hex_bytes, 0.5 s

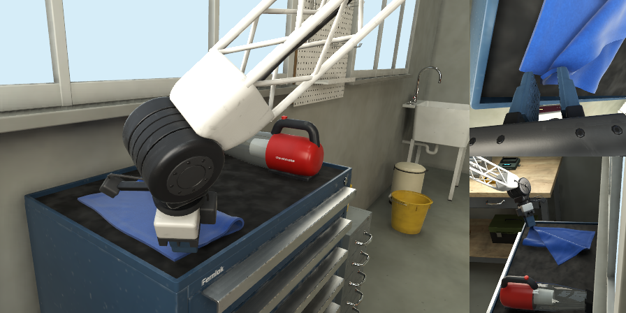R -66 269 483, 1 86 51, 1 -51 86, 25. Camera 1267, 1 28 96, 100 -3 0

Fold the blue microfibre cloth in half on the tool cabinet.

80CA5164D97E73FACAA3B
